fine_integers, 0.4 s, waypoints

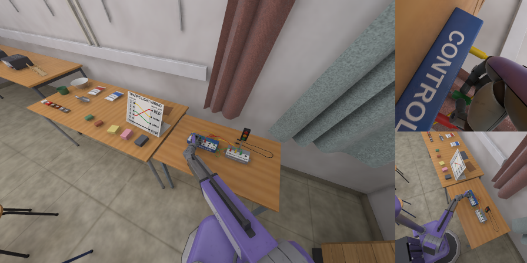R 666 437 67, 80 -53 -28, 55 83 1, 0, tips 17 36 103, 19 58 104, 6 34 77, -8 30 70, -17 31 62. Base. Head 23 49. Camera 27 203 926, 61 26 -75, 39 -92 0
66576,43721,6735,5480,17873,-3944,0,1726,3584,10339,1920,5840,10395,639,3381,7732,-786,2955,6978,-1724,3112,6212,0,0,0,4006,8486

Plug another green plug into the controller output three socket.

66566,43673,6185,5469,17866,-3956,0,1783,4014,10041,2001,5222,10093,645,3215,7188,-774,2853,6462,-1619,3110,5905,0,-2,0,3991,8486
